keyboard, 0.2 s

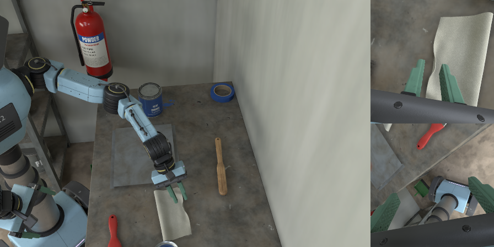R -412 914 538, 28 89 36, -26 43 -86, 110. L -32 1094 703, 36 85 -38, -93 31 -18, 25. Camera 1158, -1 72 70, 100 1 0

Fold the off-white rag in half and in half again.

L> a3 r1 w5 q6 j3
